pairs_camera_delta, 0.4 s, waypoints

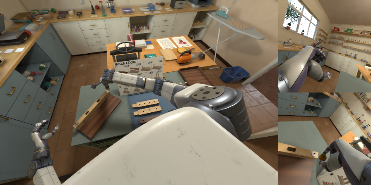R -259 -41 761, 1 57 82, -67 -61 43, 11, tips 15 28 124, 15 65 126, 6 44 64, -10 42 58, -22 41 52. L -553 197 597, 12 -60 79, 79 54 29, 46, tips 15 -16 124, 20 -77 125, 4 -77 125, -13 -78 121, -28 -80 109. Base. Camera 1610, 0 -56 -83

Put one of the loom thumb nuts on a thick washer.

R: position x=-28 y=+9 z=+18 rotation rx=+0.3 ry=-0.1 rz=+0.2 grip=-11 thumb thumb_x=+1 thumb_y=+10 thumb_z=-3 index index_x=+2 index_y=-12 index_z=-3 middle middle_x=+0 middle_y=+1 middle_z=-1 ring ring_x=+0 ring_y=+1 ring_z=-1 little little_x=+0 little_y=+1 little_z=-2 | L: position x=+0 y=+0 z=+0 rotation rx=+0.0 ry=+0.0 rz=+0.0 grip=+1 thumb thumb_x=+0 thumb_y=+0 thumb_z=+0 middle middle_x=+0 middle_y=+0 middle_z=+0 ring ring_x=+0 ring_y=+0 ring_z=+0 little little_x=+0 little_y=+0 little_z=+1 | base forward=+0 left=+0 turn_left=+0.0
